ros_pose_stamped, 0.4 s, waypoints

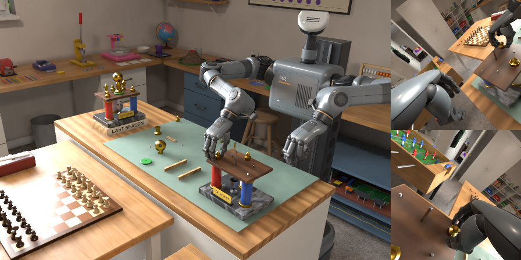R 644 23 174, 2 -1 -100, 100 -4 3, 29, tips 18 24 124, 26 70 125, 6 70 125, -13 40 66. L 580 312 252, 0 0 -100, -97 26 0, 35, tips 17 -21 123, 26 -72 124, 6 -72 124, -13 -40 66. Base. Camera 1521 832 799, -63 -66 -40, -73 68 2
right_pose: {position: {x: 0.6443, y: 0.0232, z: 0.1738}, orientation: {x: 0.721, y: 0.692, z: 0.006, w: 0.012}}
right_gripper: {position: 0.0291}
right_thumb: {thumb_x: 0.0182, thumb_y: 0.0243, thumb_z: 0.1236}
right_index: {index_x: 0.0256, index_y: 0.0699, index_z: 0.1246}
right_middle: {middle_x: 0.0056, middle_y: 0.0698, middle_z: 0.1246}
right_ring: {ring_x: -0.0131, ring_y: 0.0401, ring_z: 0.0663}
left_pose: {position: {x: 0.5803, y: 0.3117, z: 0.2525}, orientation: {x: 0.608, y: -0.794, z: 0.001, w: 0.000}}
left_gripper: {position: 0.0348}
left_thumb: {thumb_x: 0.0173, thumb_y: -0.0210, thumb_z: 0.1231}
left_index: {index_x: 0.0258, index_y: -0.0722, index_z: 0.1242}
left_middle: {middle_x: 0.0056, middle_y: -0.0723, middle_z: 0.1243}
left_ring: {ring_x: -0.0131, ring_y: -0.0403, ring_z: 0.0663}
base: {forward: 0.0000, left: 0.0000, turn_left: 0.000}

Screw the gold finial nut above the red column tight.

right_pose: {position: {x: 0.6442, y: 0.0237, z: 0.1734}, orientation: {x: 0.402, y: 0.915, z: 0.010, w: 0.007}}
right_gripper: {position: 0.0301}
right_thumb: {thumb_x: 0.0166, thumb_y: 0.0241, thumb_z: 0.1236}
right_index: {index_x: 0.0256, index_y: 0.0702, index_z: 0.1243}
right_middle: {middle_x: 0.0056, middle_y: 0.0692, middle_z: 0.1249}
right_ring: {ring_x: -0.0132, ring_y: 0.0401, ring_z: 0.0664}
left_pose: {position: {x: 0.5808, y: 0.3122, z: 0.2516}, orientation: {x: 0.608, y: -0.794, z: 0.001, w: 0.000}}
left_gripper: {position: 0.0346}
left_thumb: {thumb_x: 0.0175, thumb_y: -0.0213, thumb_z: 0.1231}
left_index: {index_x: 0.0261, index_y: -0.0724, index_z: 0.1249}
left_middle: {middle_x: 0.0056, middle_y: -0.0730, middle_z: 0.1243}
left_ring: {ring_x: -0.0132, ring_y: -0.0405, ring_z: 0.0663}
